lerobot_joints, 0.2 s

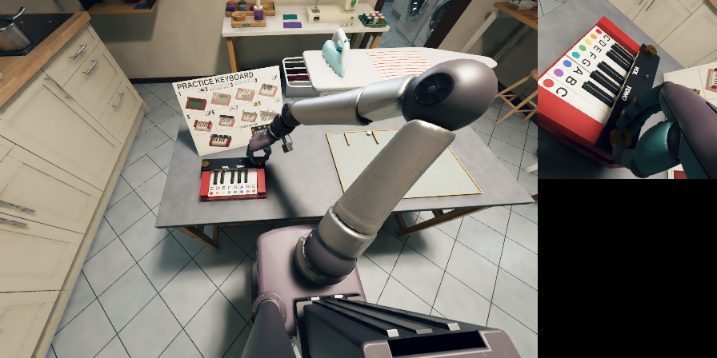R joints 39 36 56 111 12 41 -88, 436 151 82, -1 1 -100, 1 100 1, 19, tips 14 29 124, 24 63 125, 6 62 124, -10 43 56, -22 42 51. Torso joints 579. Base. Head -4 60. Camera 9 147 667, 50 -4 -87, -8 -100 0
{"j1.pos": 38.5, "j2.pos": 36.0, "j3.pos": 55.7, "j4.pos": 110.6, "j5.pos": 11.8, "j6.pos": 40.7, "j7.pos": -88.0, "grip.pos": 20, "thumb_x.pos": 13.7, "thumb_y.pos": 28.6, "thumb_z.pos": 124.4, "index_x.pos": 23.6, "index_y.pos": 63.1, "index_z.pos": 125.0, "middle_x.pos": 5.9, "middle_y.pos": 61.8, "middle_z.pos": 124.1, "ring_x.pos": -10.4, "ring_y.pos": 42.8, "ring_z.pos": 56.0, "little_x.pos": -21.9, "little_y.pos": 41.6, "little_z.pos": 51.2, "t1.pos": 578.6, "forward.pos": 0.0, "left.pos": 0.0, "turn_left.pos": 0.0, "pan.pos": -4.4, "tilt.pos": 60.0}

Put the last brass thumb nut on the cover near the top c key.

{"j1.pos": 39.4, "j2.pos": 26.7, "j3.pos": 54.8, "j4.pos": 121.1, "j5.pos": 22.8, "j6.pos": 21.3, "j7.pos": -72.9, "grip.pos": 4, "thumb_x.pos": 18.6, "thumb_y.pos": 44.1, "thumb_z.pos": 120.2, "index_x.pos": 22.5, "index_y.pos": 56.6, "index_z.pos": 123.1, "middle_x.pos": 5.9, "middle_y.pos": 58.1, "middle_z.pos": 123.1, "ring_x.pos": -10.6, "ring_y.pos": 43.1, "ring_z.pos": 55.7, "little_x.pos": -21.2, "little_y.pos": 41.0, "little_z.pos": 50.9, "t1.pos": 578.5, "forward.pos": 0.0, "left.pos": 0.0, "turn_left.pos": 0.0, "pan.pos": -4.5, "tilt.pos": 60.0}
